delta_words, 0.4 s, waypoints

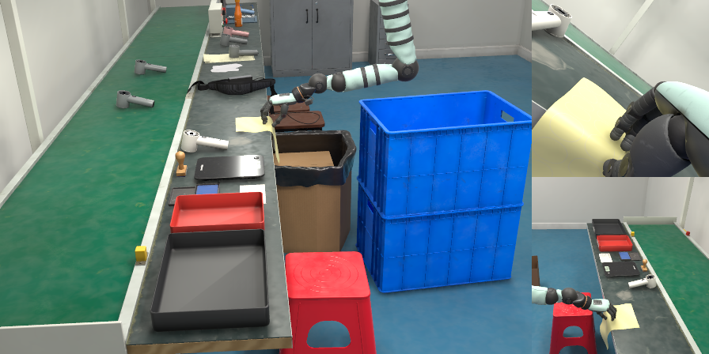R -13 785 2208, -41 91 0, -91 -41 0, 20, tips 15 31 125, 22 68 127, 5 64 125, -12 63 122, -32 64 109. Base. Camera 792, -2 42 91, 100 4 0

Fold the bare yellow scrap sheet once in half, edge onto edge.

R right 1 down 7 away 1 tipleft 17 close 1t500500500i499495499m500502501r500500500l500500500 B500500500
